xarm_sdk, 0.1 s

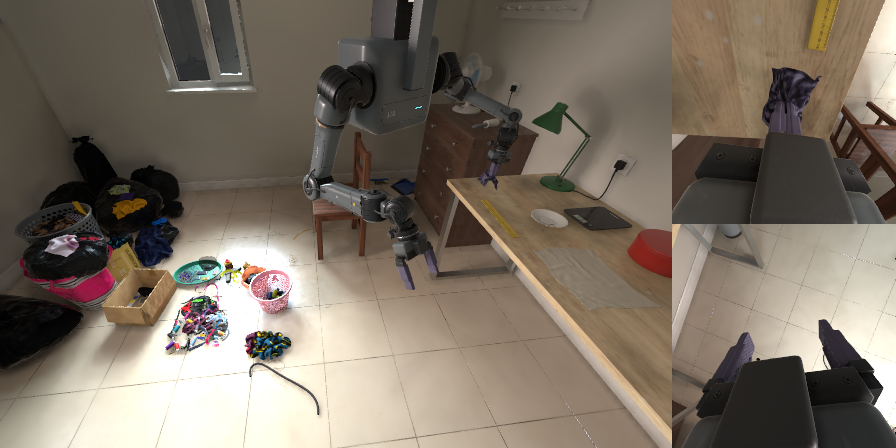R 445 -249 983, 57 0 -82, 0 -100 0, 94. L 151 674 915, 0 0 -100, -60 -80 0, 2. Base. Camera 764 -789 1607, -65 47 -60, 59 81 0
right.set_servo_cartesian([445.1, -249.4, 983.3, -179.9, -34.6, 0.1])
right.set_gripper_position(850)
left.set_servo_cartesian([150.5, 673.6, 914.7, -179.9, 0.0, -36.8])
left.set_gripper_position(18)
base.move(0.0, 0.0, 0.0)

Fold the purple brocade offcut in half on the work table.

right.set_servo_cartesian([445.2, -249.3, 983.3, -179.9, -34.6, 0.1])
left.set_servo_cartesian([150.8, 673.7, 914.5, -180.0, 0.0, -36.8])
left.set_gripper_position(39)
base.move(0.1, 0.1, 0.0)
